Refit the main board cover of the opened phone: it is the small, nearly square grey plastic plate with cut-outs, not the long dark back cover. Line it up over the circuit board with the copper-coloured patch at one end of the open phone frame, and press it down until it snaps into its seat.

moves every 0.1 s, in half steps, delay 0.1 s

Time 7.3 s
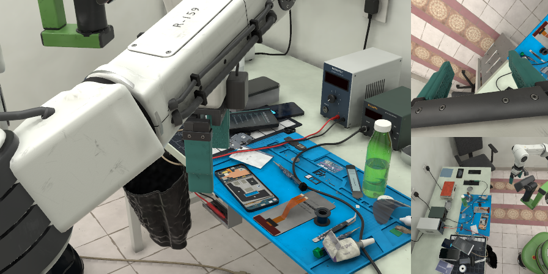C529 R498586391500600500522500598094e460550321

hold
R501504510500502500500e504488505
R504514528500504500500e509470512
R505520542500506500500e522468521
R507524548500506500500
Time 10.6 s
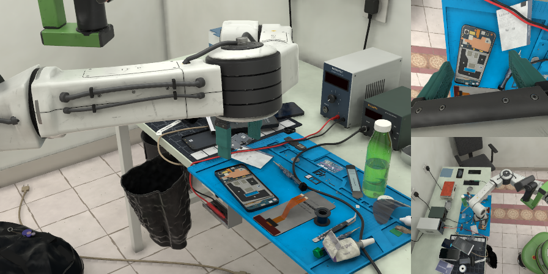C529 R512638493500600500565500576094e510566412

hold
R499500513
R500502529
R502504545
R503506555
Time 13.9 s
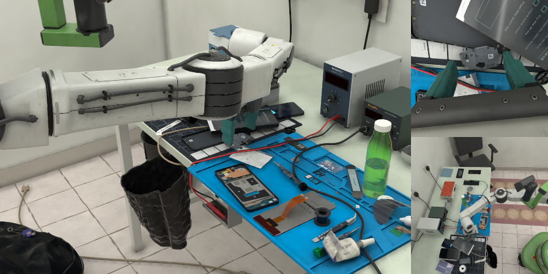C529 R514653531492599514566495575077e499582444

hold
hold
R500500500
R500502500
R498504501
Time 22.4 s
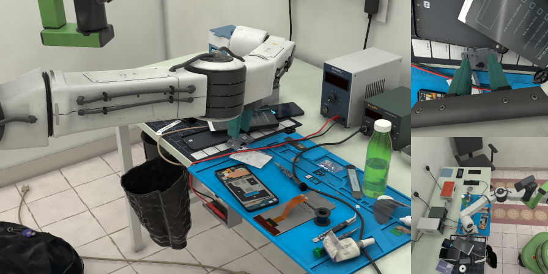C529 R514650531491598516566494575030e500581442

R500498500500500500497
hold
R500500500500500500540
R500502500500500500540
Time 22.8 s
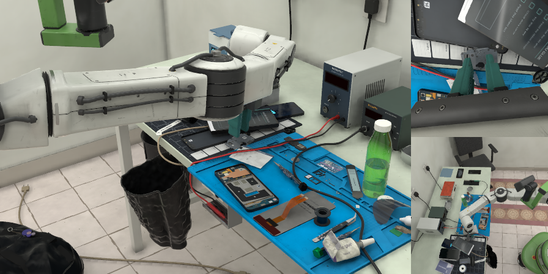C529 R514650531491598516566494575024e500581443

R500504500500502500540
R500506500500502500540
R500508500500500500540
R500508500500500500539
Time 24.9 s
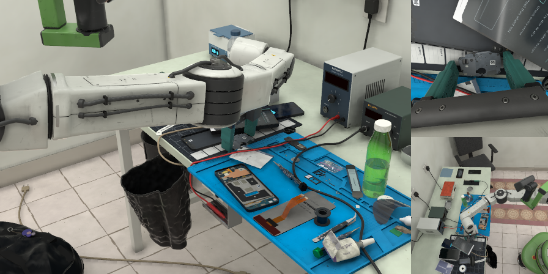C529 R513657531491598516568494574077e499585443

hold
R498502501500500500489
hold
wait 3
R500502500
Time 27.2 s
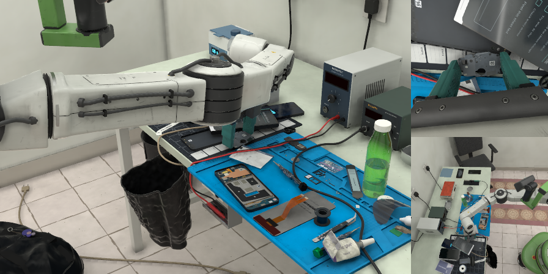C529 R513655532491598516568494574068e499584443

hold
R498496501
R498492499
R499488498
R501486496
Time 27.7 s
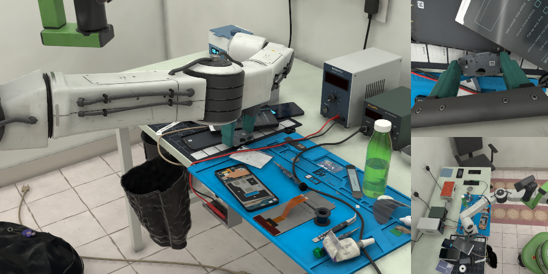C529 R513654531491598516567494574068e499583443

R500486494500502500500
R499486490498504499500
R498484486498504499500
R498484484498504499500
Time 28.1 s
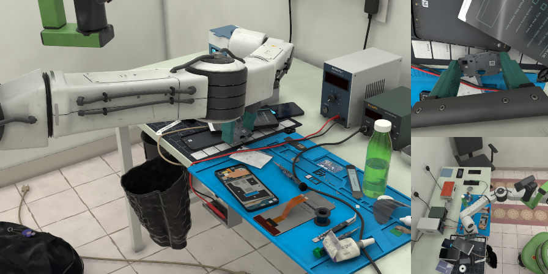C529 R513651530492599515569494572068e500582442

R497486480496506499500
R496486476496506499500
R496486472496506499500
R496488470496508499500
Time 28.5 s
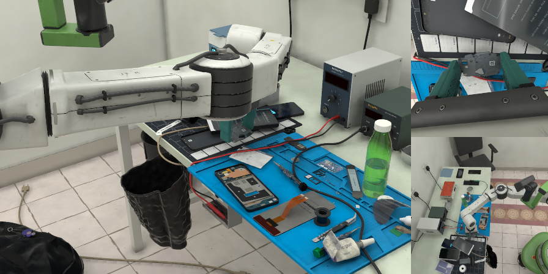C529 R512648525494599513572496570068e502579438

R495492466496508499500
R494494462496508499500
R495494460493510498500
R495496460493510498500
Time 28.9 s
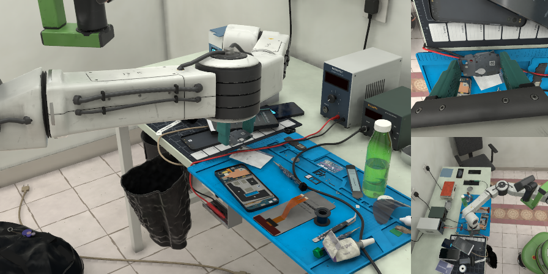C529 R511646518495599510576497565068e505576432

R496498462494510500500
R495500460494510500500
R493502460495508497500
R496504462495508497500
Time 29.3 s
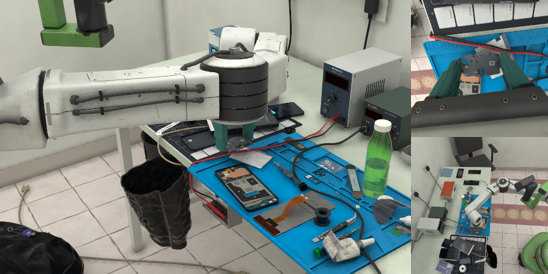C529 R510646509497600506581499559068e507574425

R497506466494508500500
R495508468494508500500
R495510472496508499500
R497512474496508499500
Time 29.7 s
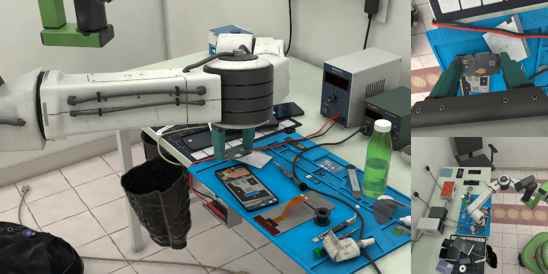C529 R509648502499600502584500554068e508573420

R498512478496506499500
R497512482498504499500
R498512486498504499500
R499512488
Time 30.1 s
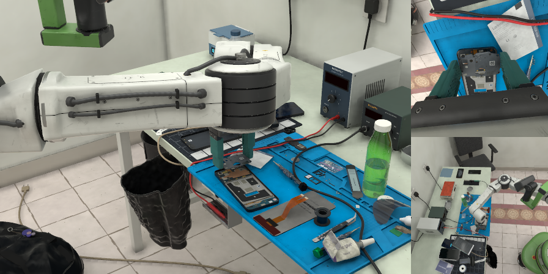C529 R509650497500600500586500551068e509574417

R498512492
R498512494
R499510498
R500508500
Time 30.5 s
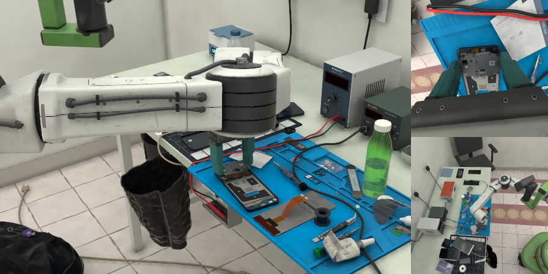C529 R509653496500600499587501550068e509575416

R500504500
hold
hold
R500500500
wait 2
R498502501
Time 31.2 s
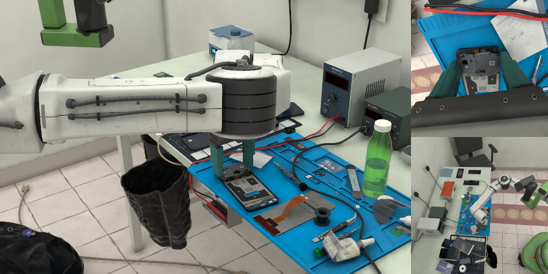C529 R509654496500600499587501550068e509576416

R498504501
R498504501
R498502501
R498502501
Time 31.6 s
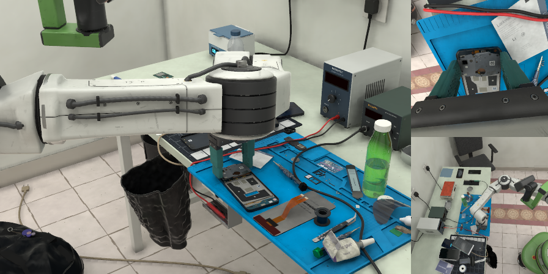C529 R509655496500600499587501550068e509576416

R498502501
R498502501
R500502500
hold
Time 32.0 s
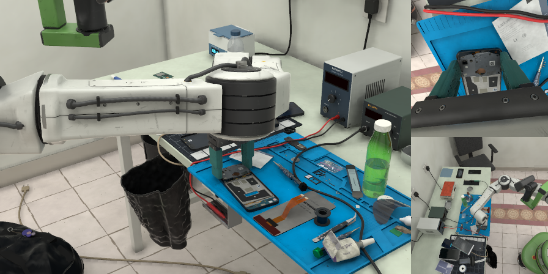C529 R508656496500600499587501550068e509576417

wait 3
R501500502500500500507
hold
R498500501
hold
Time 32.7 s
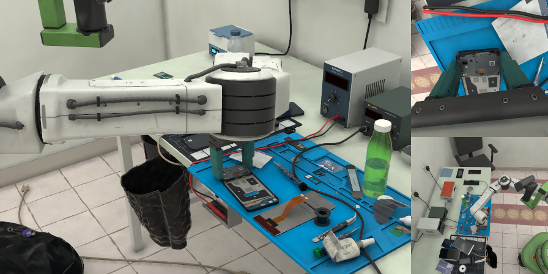C529 R508656496500600499587501550068e509576417

hold
hold
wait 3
R500496500
R500494500
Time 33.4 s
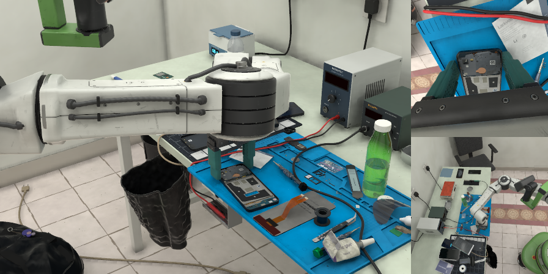C529 R508656496500600499586501550075e509576417

R500490500
R500490500
hold
hold
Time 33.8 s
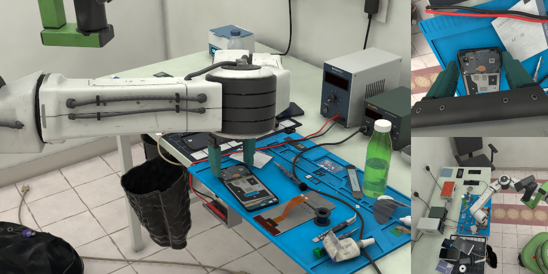C529 R508654496500600499587501550075e509576417

hold
R499500498500500500460
R499500498500500500460
R502500499500500500460
R502502499
R500502500501500498500
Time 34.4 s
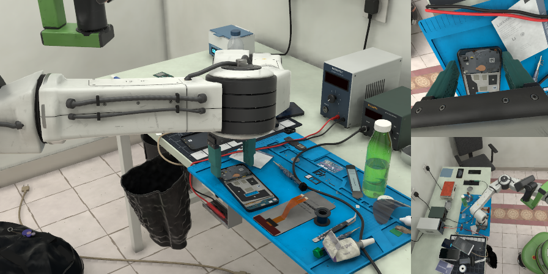C529 R509654496500600499587501550075e509575416

R499502498501500498466
hold
R501500498
hold
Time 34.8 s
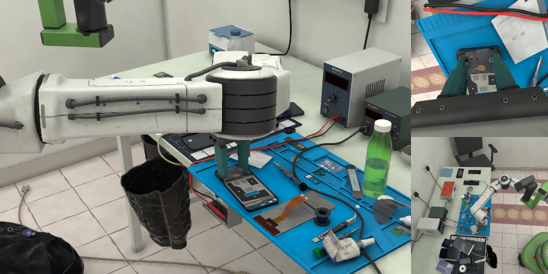C529 R509655496501600500587499550039e509576416

hold
R500502500
R500504500
R500504500
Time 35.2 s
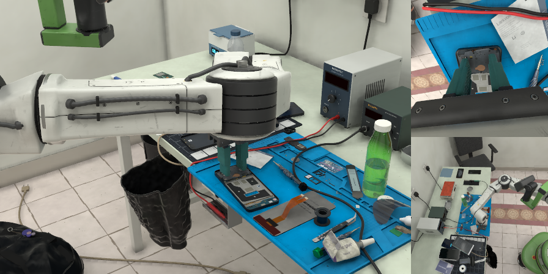C529 R509655495501600500587500550032e509576416

R500504500
R500504500
R500504500
R498504501
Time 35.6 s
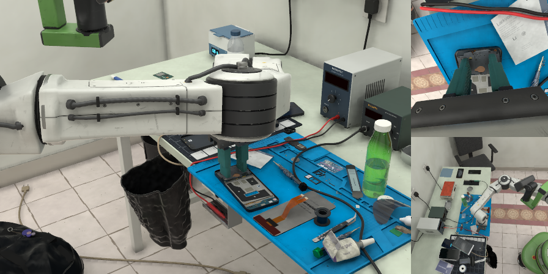C529 R509656496501600500587500550032e509576416

R498506501
R500508500
R500510500
R500512500
R500514500
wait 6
R500516500
R500518500
R500520500
hold
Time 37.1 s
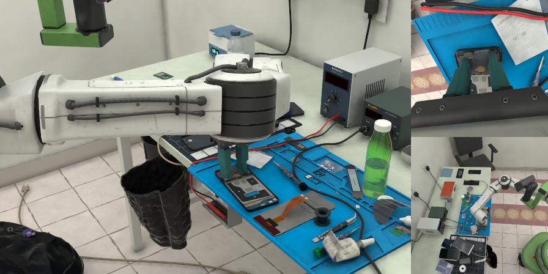C529 R509656496500600500587500550032e509577416

R500522500
R500524500
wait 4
R500522500
R499518498
R499514498
R499510498
R500506500
R500504500
R499504498
hold
hold
R499504496
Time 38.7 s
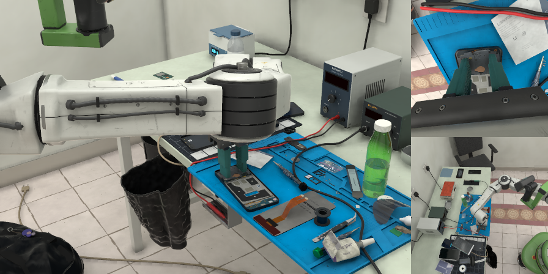C529 R509656495501600500587500550032e509576416

hold
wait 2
R499502498
R499498498
R499496498
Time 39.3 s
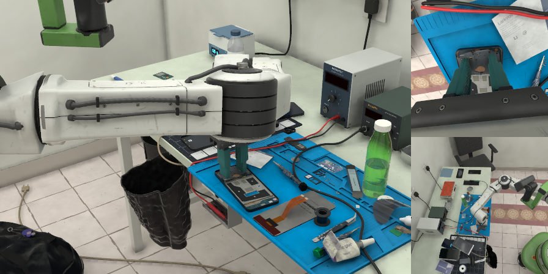C529 R509656495501600500587500550032e509576415

hold
R500496500
hold
hold
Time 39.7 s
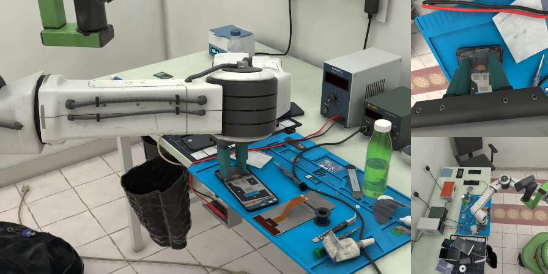C529 R509655495501600500587500550032e509576415

hold
R500502500
hold
R500504500
R500504500
R499504498
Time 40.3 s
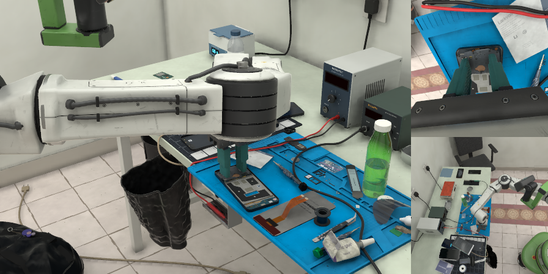C529 R509656495501600500587500550032e509576415

hold
R500504500
hold
hold
R501502502
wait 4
R501502502
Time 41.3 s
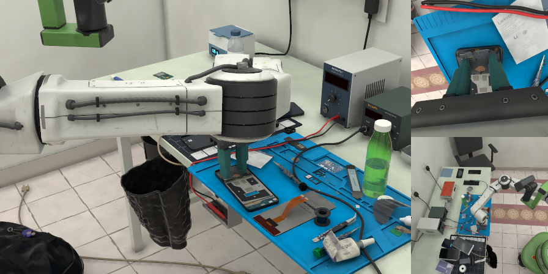C529 R509656495500600499586500550032e509576415

hold
hold
R501502502
hold
R501502502
hold
hold
hold
R501504502
hold
R501506502
R501508502
hold
R501510502
R501512502
R501514502
hold
R501516502
R501518502
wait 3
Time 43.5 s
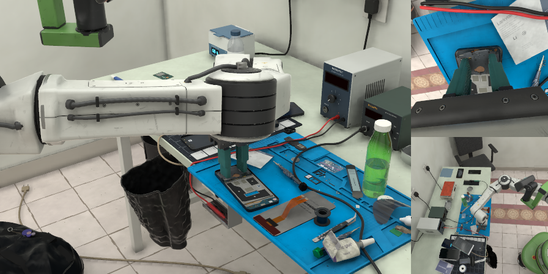C529 R509656495500600499587500550032e509576416

hold
hold
R501516502
R501512502
R501510502
R501506502
R501504502
R501502502
hold
hold
R501502504
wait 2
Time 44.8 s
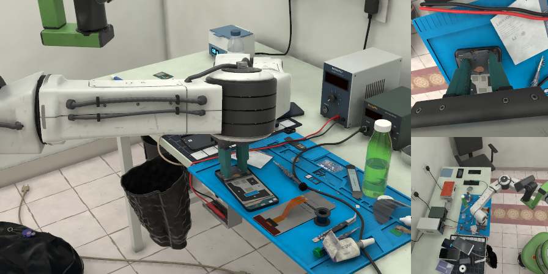C529 R509656496500600499586500550032e509576416

R501502502
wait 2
R501496502
R501488502500500500540
R501480502500500500540
R500476500500500500540
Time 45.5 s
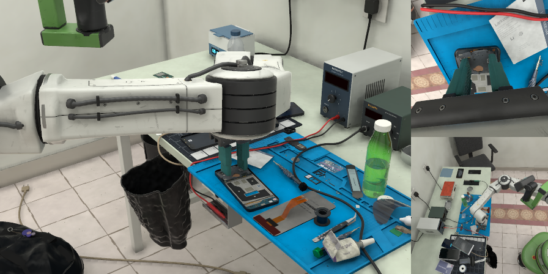C529 R509654496500600499586500550032e509576416

R500474500500500500540
R500472500500500500540
R499470498500500500540
R499470498500500500540
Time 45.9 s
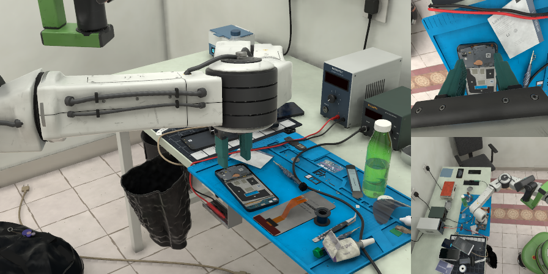C529 R509649496500600500586500550053e509573416

R500468500500500500537
R500468500
R500468500
R500470500
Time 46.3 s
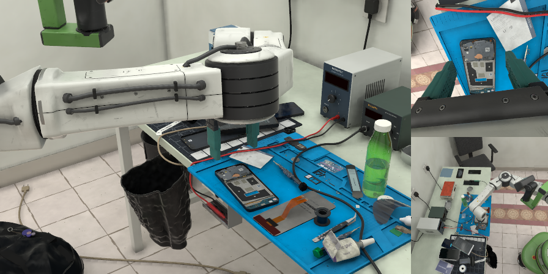C529 R509642496500600500586500550089e509569415

R498470501
R498472501
R500474500
R502476499
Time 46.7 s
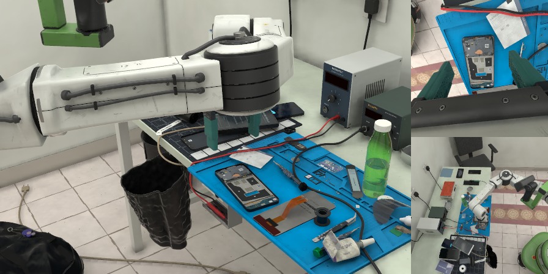C529 R509636496500600500586500550094e509565415

R500478500
R500482500
R500490500
hold
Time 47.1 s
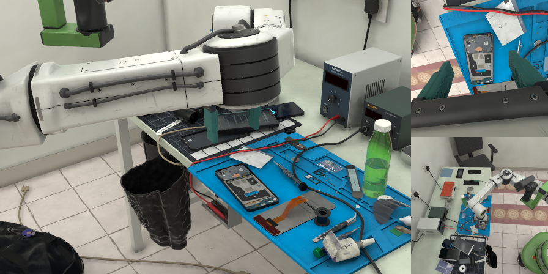C529 R509632496500600500586500550094e509563414

hold
R501502496500500500460
R502508493500500500460
R504512491500502500460
R504514491
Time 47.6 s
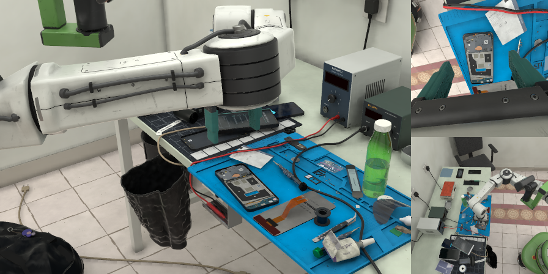C529 R510632495500600500586500550094e509563414

R505516488500500500460
R505520486500500500460
R505522486500502500460
R505524486500504500460
